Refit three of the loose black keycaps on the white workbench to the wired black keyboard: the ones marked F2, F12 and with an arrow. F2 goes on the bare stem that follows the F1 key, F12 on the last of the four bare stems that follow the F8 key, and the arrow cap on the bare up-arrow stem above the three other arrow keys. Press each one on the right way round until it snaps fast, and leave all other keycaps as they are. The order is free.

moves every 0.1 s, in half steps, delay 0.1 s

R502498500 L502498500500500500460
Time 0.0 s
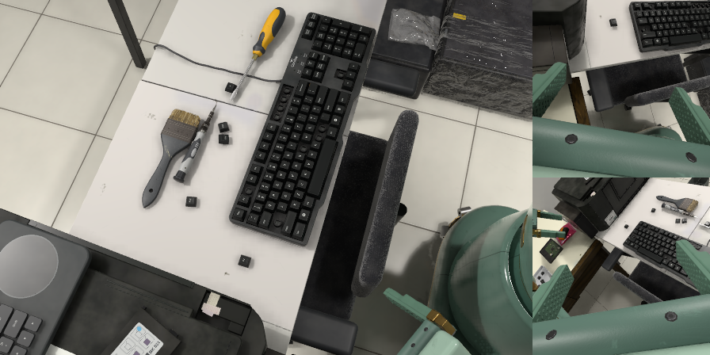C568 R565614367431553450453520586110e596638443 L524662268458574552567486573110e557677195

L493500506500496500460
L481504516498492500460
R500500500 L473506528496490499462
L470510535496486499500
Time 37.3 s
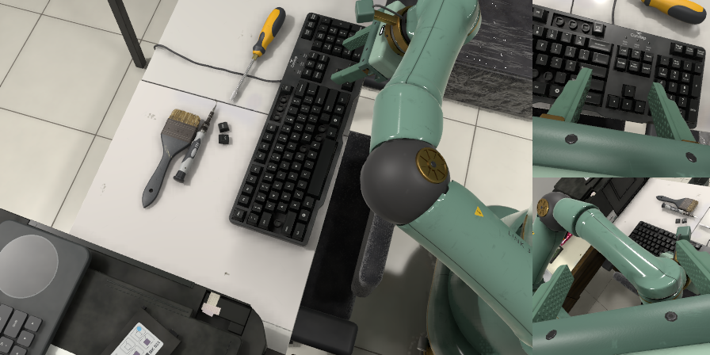C568 R564614367432553450453521586110e596638443 L530689381444580521534500594060e535630304

L503442444500500498500
L503452446497500496500
L501468457497500496500
L500480469
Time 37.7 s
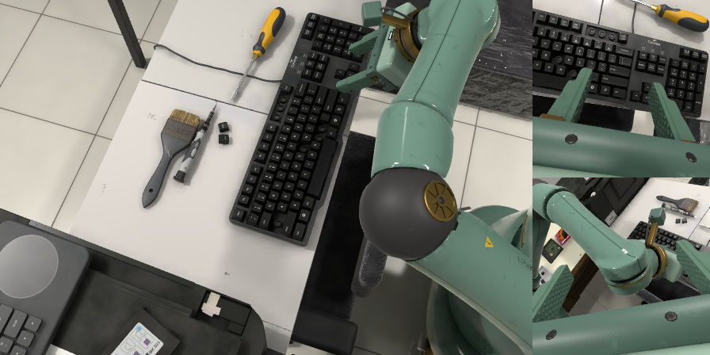C568 R565614367431553450453520586110e596638443 L530677370445581520534500594060e533622292

L501490484
hold
hold
hold
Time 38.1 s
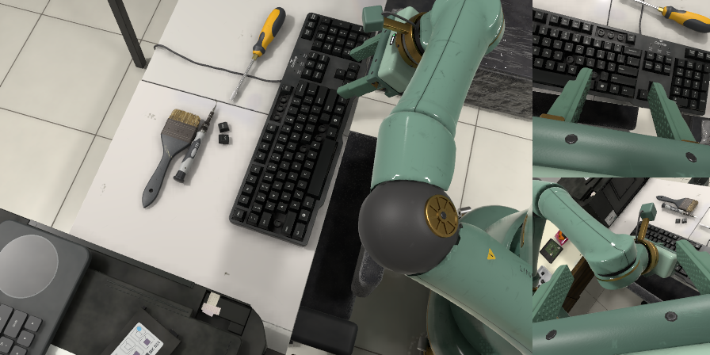C568 R565614367431553450453520586110e596638443 L530676367446582520534500594060e532620288

hold
hold
hold
hold
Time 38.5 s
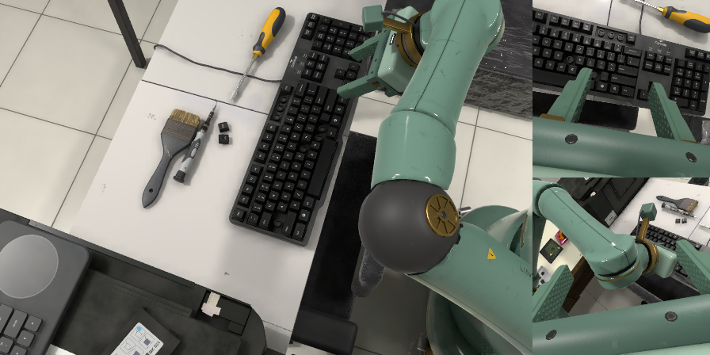C568 R565614367431553450453520586110e596638443 L530676367446582520534500594060e532620288

hold
hold
hold
hold
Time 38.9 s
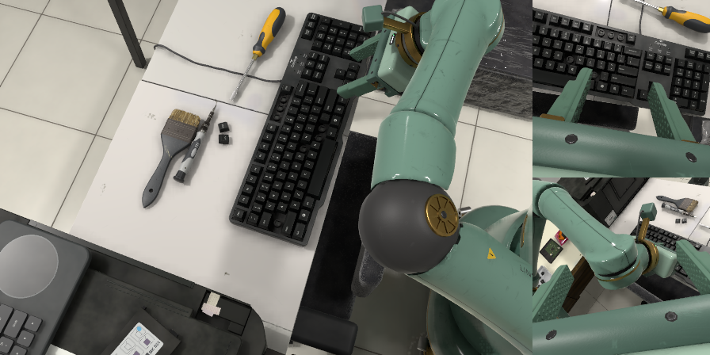C568 R565614367431553450453520586110e596638443 L530676367446582520534500594060e532620288

done
